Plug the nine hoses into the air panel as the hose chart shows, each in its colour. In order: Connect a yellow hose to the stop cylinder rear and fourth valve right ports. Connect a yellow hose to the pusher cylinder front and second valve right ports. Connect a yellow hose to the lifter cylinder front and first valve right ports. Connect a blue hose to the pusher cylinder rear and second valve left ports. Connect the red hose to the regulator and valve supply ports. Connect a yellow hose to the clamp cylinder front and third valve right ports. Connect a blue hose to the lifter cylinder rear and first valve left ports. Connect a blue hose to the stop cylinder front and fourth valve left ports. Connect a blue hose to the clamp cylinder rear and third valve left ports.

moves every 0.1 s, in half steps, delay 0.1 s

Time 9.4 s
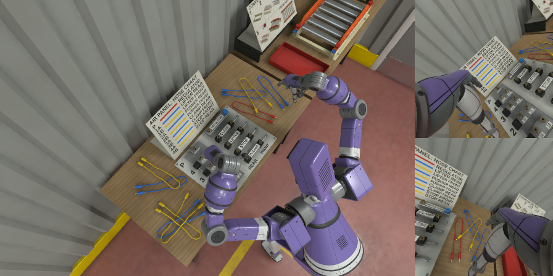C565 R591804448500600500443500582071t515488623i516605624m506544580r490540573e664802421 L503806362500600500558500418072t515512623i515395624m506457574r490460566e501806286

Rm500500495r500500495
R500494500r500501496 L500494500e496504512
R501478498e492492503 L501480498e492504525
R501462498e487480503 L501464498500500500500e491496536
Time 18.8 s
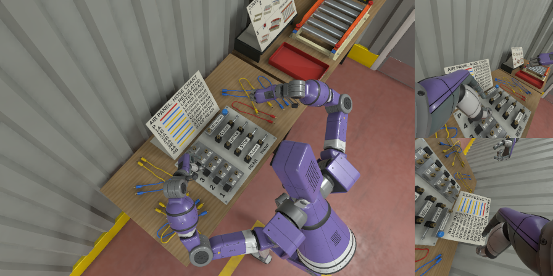C565 R545796439469569565410500457013t515527625i515566625m506543575r490540566e642800427 L483796352561573530544499410013t515473624i515434626m506457574r490460566e484812264

B530539577
B530539576
B529538574
B528536572
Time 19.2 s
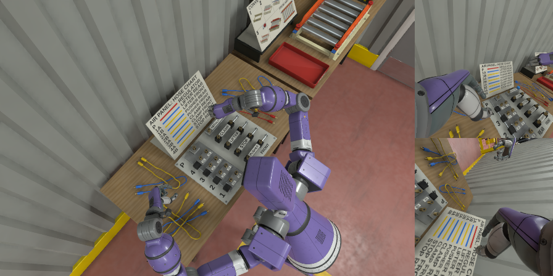C565 R497796417455569557422500438013t515527625i515566625m506543575r490540566e594800427 L455796319553573543563499422013t515473624i515434626m506457574r490460566e476812234

B526532564
B523529557
B519524548
B515519538
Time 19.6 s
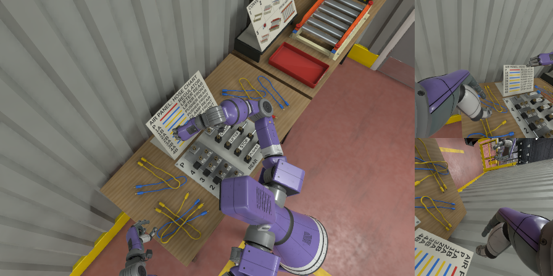C565 R458796390445569547435500424013t515527625i515567625m506543575r490540566e552800419 L437796286544573552577499436013t515473624i515434626m506457574r490460566e474812206

B511512526
B506507515
hold
hold
